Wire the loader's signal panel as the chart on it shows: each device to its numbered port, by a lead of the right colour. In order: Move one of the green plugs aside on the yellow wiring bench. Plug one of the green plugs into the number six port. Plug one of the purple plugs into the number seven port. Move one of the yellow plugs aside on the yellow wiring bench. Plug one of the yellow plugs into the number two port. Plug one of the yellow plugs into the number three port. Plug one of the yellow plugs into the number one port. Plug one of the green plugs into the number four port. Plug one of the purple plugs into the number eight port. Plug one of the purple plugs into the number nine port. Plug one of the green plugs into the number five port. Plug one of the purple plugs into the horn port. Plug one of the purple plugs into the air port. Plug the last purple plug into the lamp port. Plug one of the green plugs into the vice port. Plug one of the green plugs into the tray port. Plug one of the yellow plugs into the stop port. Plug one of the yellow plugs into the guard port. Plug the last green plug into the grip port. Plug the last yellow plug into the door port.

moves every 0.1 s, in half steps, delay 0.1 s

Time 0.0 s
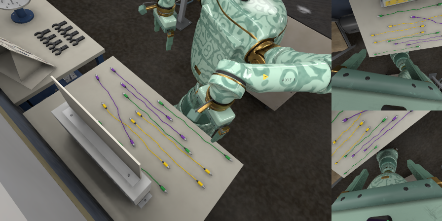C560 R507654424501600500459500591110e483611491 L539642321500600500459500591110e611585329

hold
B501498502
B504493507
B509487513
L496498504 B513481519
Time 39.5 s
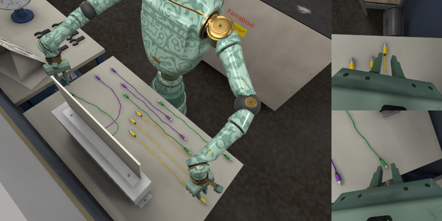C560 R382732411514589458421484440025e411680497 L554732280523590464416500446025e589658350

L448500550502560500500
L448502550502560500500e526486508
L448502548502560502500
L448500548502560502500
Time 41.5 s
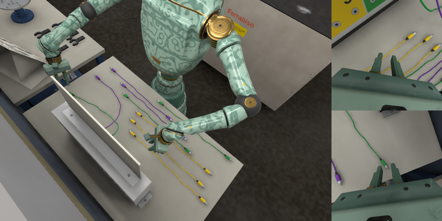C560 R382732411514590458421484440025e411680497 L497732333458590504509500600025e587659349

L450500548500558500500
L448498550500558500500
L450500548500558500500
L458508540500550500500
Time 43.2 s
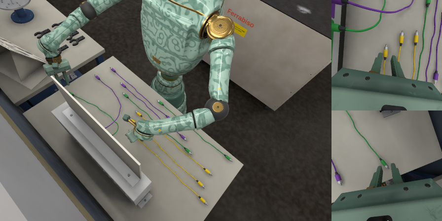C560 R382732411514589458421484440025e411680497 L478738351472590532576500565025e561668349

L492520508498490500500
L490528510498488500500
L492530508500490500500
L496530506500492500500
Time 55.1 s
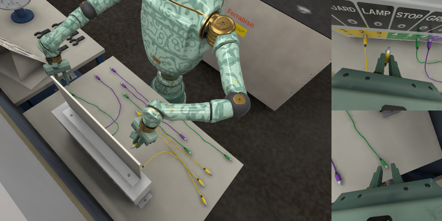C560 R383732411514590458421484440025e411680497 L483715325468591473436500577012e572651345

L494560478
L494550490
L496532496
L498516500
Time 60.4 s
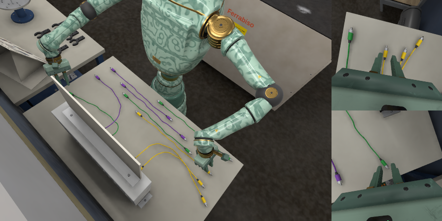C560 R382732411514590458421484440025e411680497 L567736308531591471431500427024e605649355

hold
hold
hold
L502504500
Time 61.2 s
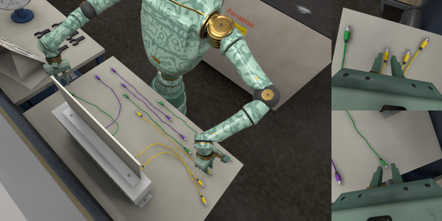C560 R382732411514589458421484440025e411680497 L569742308531591471433500426024e603650355

L504532498
L502522500
L500512500500500500476
L502506502
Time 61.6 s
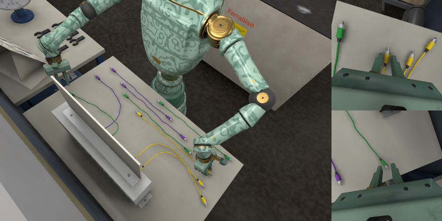C560 R382732411514590458421484440025e411680497 L569747307532591472434500425024e600653354

hold
L502502502
L502500502
L502490502
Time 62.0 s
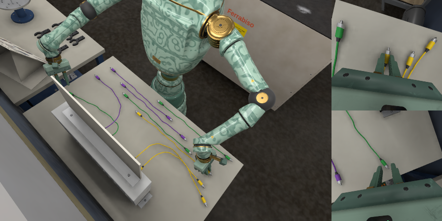C560 R382732411514589458421484440025e411680497 L569748307532591472434500425013e600654354

L502476500
L498452500500502500500
L490432502500506500500
L474422502502518500500
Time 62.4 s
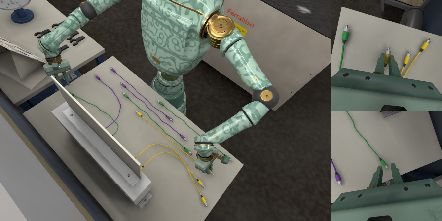C560 R383732411514589458421484440025e411680497 L569740307531591471433500426013e603651354

L454418500502532500500
L436416500500546500500
L424418500500556500500
L420418500500558500500
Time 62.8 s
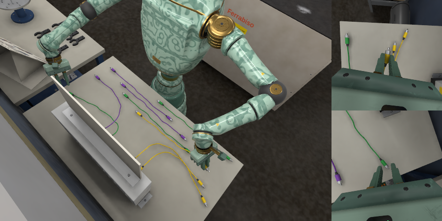C560 R382732411514589458421484440025e411680497 L558722307522591464415500447013e607646356

L420418500500558500500
L420422502502558500500
L420428500502558500500
L418456498500558500500
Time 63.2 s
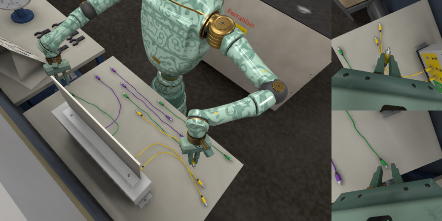C560 R382732411514589458421484440025e411680497 L541705307505591458401500489013e606643355

L416490496500558502500e472498484
L414526494500558502500
L412550490500560502500
L410566490500560502500
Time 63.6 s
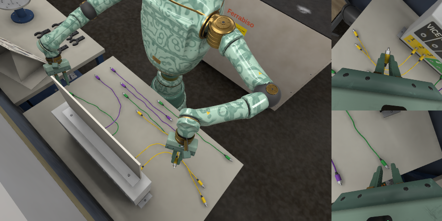C560 R383732411514590458421484440025e411680497 L522705306487591461405500532013e599643351

L412568490500556502500
L430566490498544502500
L448566490498532502500
L470562490498516500500
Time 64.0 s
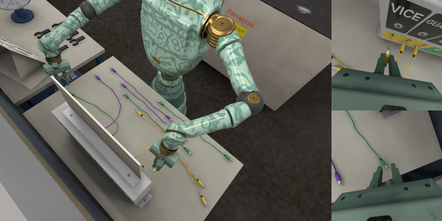C560 R382732411514590458421484440025e411680497 L504719303473591468424500565013e586651347

L484556490500506500500
L494538494
L500524496
hold
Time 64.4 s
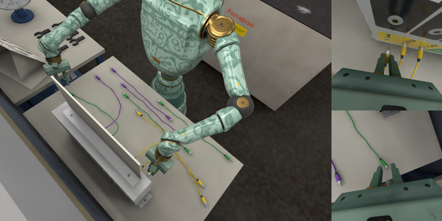C560 R382732411514590458421484440025e411680497 L501729301471591470428500569013e579656347

hold
L502500502
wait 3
L500498494
L498498488
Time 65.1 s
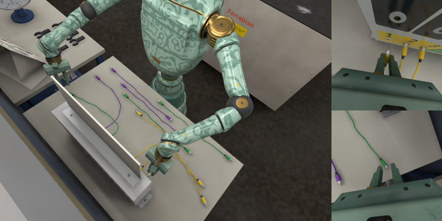C560 R382732411514589458421484440025e411680497 L501730301471591470427500569013e579657347

L494498482
L492498480
L492498484
L490498488
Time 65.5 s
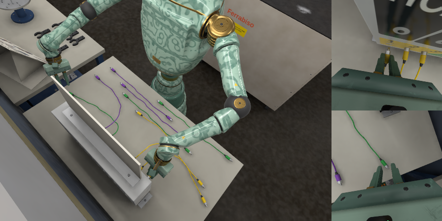C560 R382732411514590458421484440025e411680497 L500730298471591470428500569013e576657347

L486498486
L482498482
L482498482
L484500482
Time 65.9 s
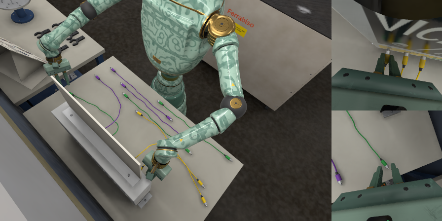C560 R383731411514589458421484440025e411680497 L498730295472591471428500569013e573658346

L488500486
L490498488
L496498496
L502498502
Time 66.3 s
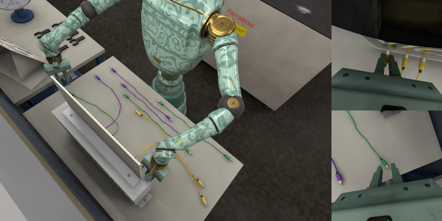C560 R383731412514589457421484440025e411680497 L497730295472592471427500569013e571658346

L502498504
hold
hold
hold
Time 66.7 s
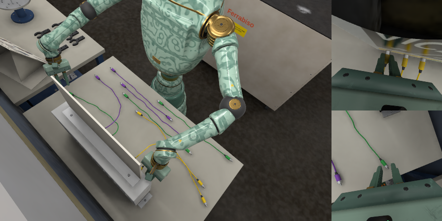C560 R382732411514590458421484440025e411680497 L497730295471591470427500569013e573658346

L500498502500500500512
hold
hold
hold
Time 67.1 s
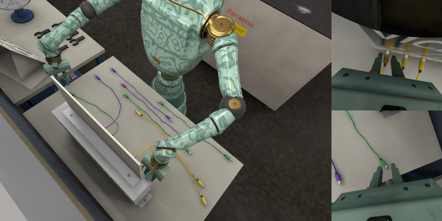C560 R382732411514589458421484440025e411680497 L497730295472591470427500569025e573658346

L502498502
L504490504
L506478506
L516466516e528476498
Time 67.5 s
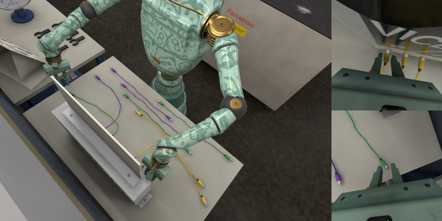C560 R382732411514589458421484440025e411680497 L498729295471591470427500569025e574658346

L526462530
L528472550500506500500
L524488570500514500500
L508498592502526500500
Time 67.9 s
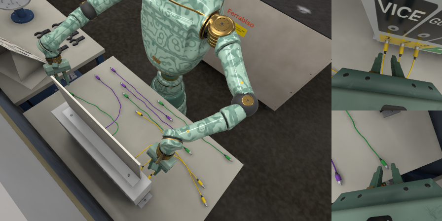C560 R382732411514589458421484440025e411680497 L503722304470591470429500571025e582653347

L486502606502536500500
L470502610502542500500
L462502606502544500500
L458502604502546500500
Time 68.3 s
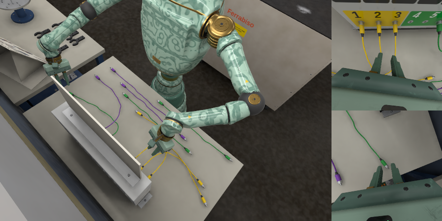C560 R382732411514589458421484440025e411680497 L499722326463591479451500587025e588653348

L458500604500546500500e476504494
L456500606500546500500
L456500604502544500500
L458502602502544500500
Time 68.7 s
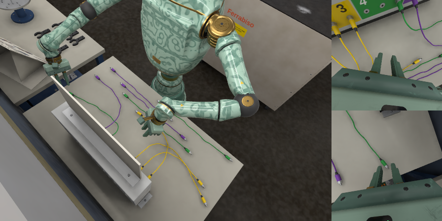C560 R382732411514589458421484440025e411680497 L489723348459591492483501599025e583654347

L460500600502544502500
L458500602502544502500
L458500604500544500500
L458500604500544500500
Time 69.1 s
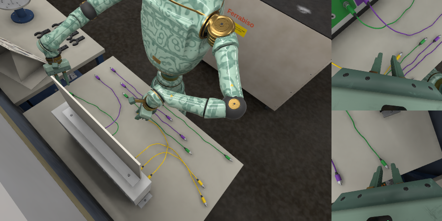C560 R383732411514590458421484440025e411680497 L480723370458591507516500599025e573658346

L458500602502544500500
L458508600502544500500e420510508
L458518600500544502500e416518516
L462532594500540502500
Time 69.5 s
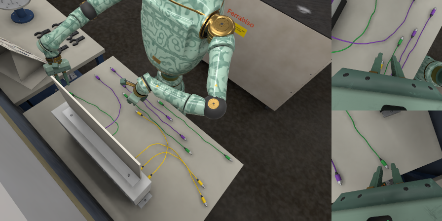C560 R382732411514590458421484440025e411680497 L471725393463591520548500587025e556661347

L468546584502536500500
L478550560502526500500
L488546532500514502500
L496534512500506502500
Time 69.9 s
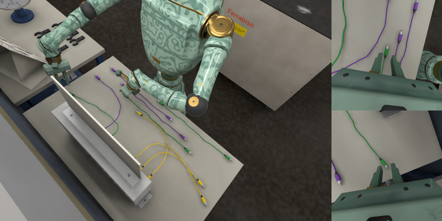C560 R382732411514590458421484440025e411680497 L464735408469591529567500574025e541669353

L500518502
hold
hold
L502500500
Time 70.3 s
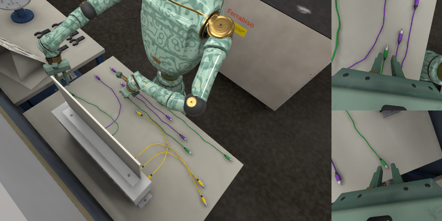C560 R382732411514589458421484440025e411680497 L464738409469590529569500573025e540672355

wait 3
L498504502
L496510504
L492518506498498498500
L490526508
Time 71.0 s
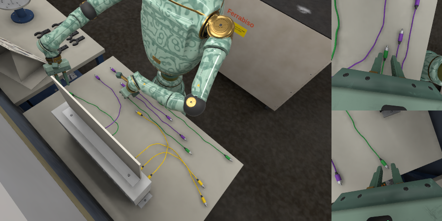C560 R382732411514589458421484440025e411680497 L463739410469590530568500573025e540673356

L492530506
L494530504
L498522502
L500512500500500500475
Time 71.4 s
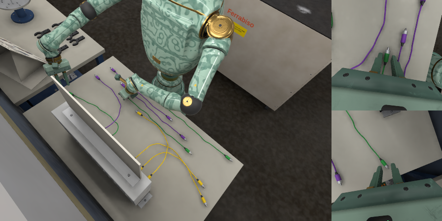C560 R382732411514589458421484440025e411680497 L461746411470591529568500573025e538676359

hold
L502502502
hold
L502500502
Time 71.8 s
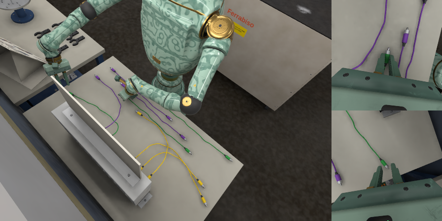C560 R382732411514589458421484440025e411680497 L461747411469591529568500573012e538677359

L502490502
L502476502
L502452498500498500500
L502432488500494500500
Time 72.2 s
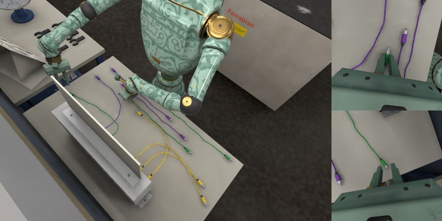C560 R382732411514589458421484440025e411680497 L461745411470591529568500573012e538676358

L506420466500480500500
L512416442500466500500
L516418422500454500500
L520418408500446500500
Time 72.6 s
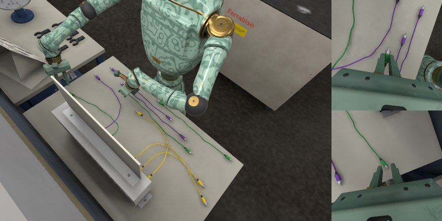C560 R382732411514589458421484440025e411680497 L463729404465591524556500583012e542666352

L520418400500442498500
L520418398500440498500
L520422400500442500500
L520430398500440500500
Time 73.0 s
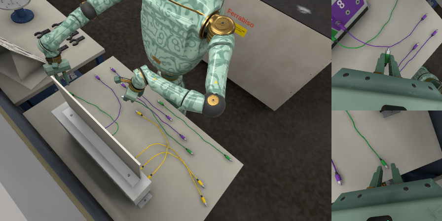C560 R382732411514589458421484440025e411680497 L467711383459591507517500598012e554654346

L518460396500440498500
L516494392498440498500
L514530388498440500500
L512554388498442500500
